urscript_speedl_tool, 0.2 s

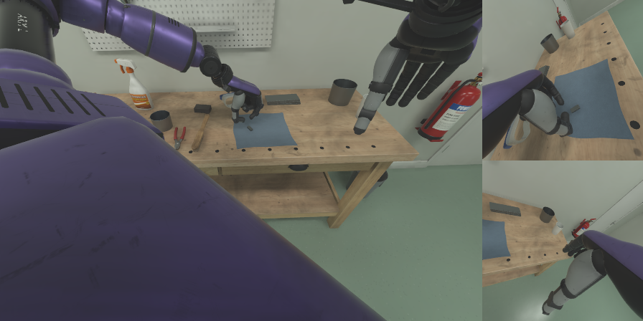R 361 277 456, 0 100 0, 68 0 73, 168, tips 26 -18 216, 37 182 218, 7 183 219, -22 184 213, -49 181 180. L 23 547 813, 1 100 -1, -85 1 -53, 11, tips 29 -55 196, 30 -109 198, 11 -76 130, -17 -70 116, -37 -68 105. Camera 589, -1 72 69, 100 1 0

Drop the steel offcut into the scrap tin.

speedl(in_tool([0.000, 0.000, 0.000, 0.00, 0.00, 0.00]), a=5) # right
rq_move(0) # right
set_thumb([0.000, 0.000, 0.000]) # right
set_index([0.000, 0.000, 0.000]) # right
set_middle([0.000, 0.000, 0.000]) # right
set_ring([0.000, 0.000, 0.000]) # right
set_little([0.000, 0.000, 0.000]) # right
speedl(in_tool([0.069, -0.020, 0.063, 0.00, 0.01, 0.05]), a=5) # left
rq_move(238) # left
set_thumb([0.000, 0.000, 0.000]) # left
set_index([0.000, 0.000, 0.000]) # left
set_middle([0.000, 0.000, 0.000]) # left
set_ring([0.000, 0.000, 0.000]) # left
set_little([0.000, 0.000, 0.000]) # left
